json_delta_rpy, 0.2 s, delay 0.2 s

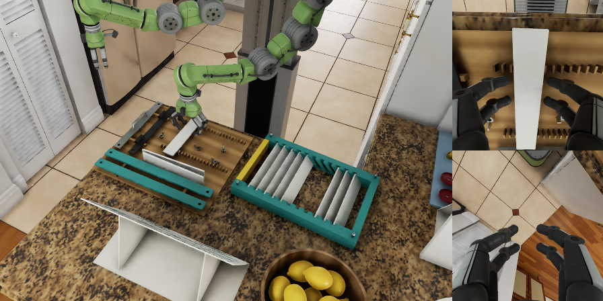R 383 -566 141, 0 0 -100, 73 68 0, 29, tips 18 -23 147, 18 23 147, -18 23 147, -18 -22 146. L 455 -105 26, -1 0 -100, 1 100 0, 56, tips 18 37 138, 18 -35 136, -18 -35 136, -18 35 136. Base. Camera 1399 477 1053, -63 -28 -72, -44 90 3

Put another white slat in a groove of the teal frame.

{"left": {"position": {"x": -0.3, "y": -0.2, "z": -0.5}, "grip": 0.40, "thumb": {"thumb_x": 0.0, "thumb_y": -3.5, "thumb_z": -2.4}, "index": {"index_x": 0.0, "index_y": 4.1, "index_z": -4.9}, "middle": {"middle_x": 0.0, "middle_y": 4.1, "middle_z": -4.7}, "ring": {"ring_x": 0.0, "ring_y": -4.1, "ring_z": -4.7}}}
